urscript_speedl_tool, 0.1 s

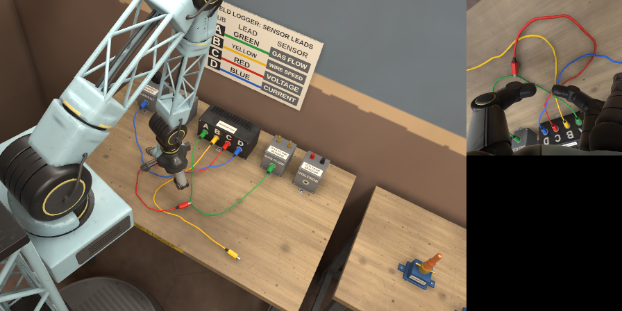R -54 1136 816, 6 99 12, -54 -7 84, 27, tips 0 -26 158, 30 125 157, 0 24 160, -30 125 157. Base. Camera 1227, 10 77 63, 99 -13 0

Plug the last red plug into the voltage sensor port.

speedl(in_tool([0.016, -0.182, 0.053, -0.01, -0.02, 0.29]), a=5)
rq_move(211)
set_thumb([0.000, 0.000, 0.000])
set_index([0.000, 0.000, 0.000])
set_middle([0.000, 0.000, 0.000])
set_ring([0.000, 0.000, 0.000])
set_base([0.000, 0.000, 0.00])
